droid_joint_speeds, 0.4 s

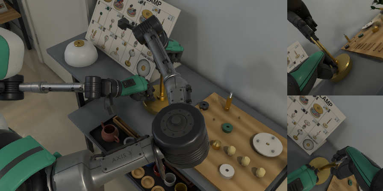R joints 123 39 -101 96 76 -71 58, 602 -115 158, 0 -2 -100, 100 4 0, 17, tips 14 31 124, 24 64 126, 6 62 125, -10 41 56, -22 41 51. L joints 55 20 -62 106 3 -57 49, 563 -96 21, 45 -24 -86, -76 40 -51, 0, tips 10 -52 119, 16 -57 127, 6 -44 69, -10 -42 61, -21 -40 56. Torso joints 196. Base. Camera -13 -540 770, 55 45 -71, 64 -77 1

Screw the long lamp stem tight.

[-0.42, 0.10, 0.48, -0.50, 1.08, 0.22, -2.65, 0.82, 0.000, 0.000, 0.000, 0.000, 0.000, 0.000, 0.000, 0.003, 0.000, 0.001, -0.002, 0.010, 0.002, -0.002, 0.005, 0.00, 0.00, 0.00, 0.00, 0.00, 0.00, 0.00, 1.00, 0.000, 0.000, 0.000, 0.000, 0.000, 0.000, 0.000, 0.000, 0.000, 0.000, 0.000, 0.000, 0.000, 0.000, 0.000, 0.000, 0.000, 0.000, 0.000]
